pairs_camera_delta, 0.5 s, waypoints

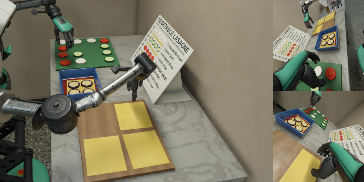R -18 8 1143, -6 82 57, -22 -57 79, 56, tips 15 11 124, 21 83 125, 4 82 125, -13 83 122, -28 84 109. L -374 -239 1429, -5 82 57, -79 -38 48, 61, tips 15 -8 124, 24 -85 125, 6 -85 125, -10 -40 66, -21 -40 59. Base. Camera 771, 6 -82 -57

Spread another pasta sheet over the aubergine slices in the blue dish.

R: position x=+0 y=+0 z=+0 grip=+40 thumb thumb_x=+0 thumb_y=-24 thumb_z=-1 index index_x=+3 index_y=+21 index_z=+0 middle middle_x=+2 middle_y=+24 middle_z=+0 ring ring_x=+3 ring_y=-43 ring_z=-55 little little_x=+6 little_y=-45 little_z=-48 | L: position x=+0 y=+0 z=+0 grip=+1 thumb thumb_x=+0 thumb_y=+1 thumb_z=+0 index index_x=+0 index_y=+0 index_z=+0 middle middle_x=+0 middle_y=+0 middle_z=+0 ring ring_x=+0 ring_y=+0 ring_z=+0 little little_x=-1 little_y=+0 little_z=-1 | base forward=+0 left=+0 turn_left=+0.0
